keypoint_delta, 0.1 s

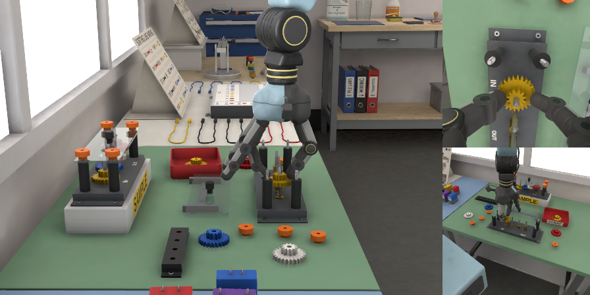R 113 383 1201, -1 100 -1, -100 -1 3, 30, tips 0 -25 176, 30 106 172, 0 29 179, -30 106 171. Base. Camera 462, 0 27 96, 100 1 0

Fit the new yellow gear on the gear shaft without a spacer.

R501513501485500500514501499t500508498i500501499m500484495r500500500 B500500500
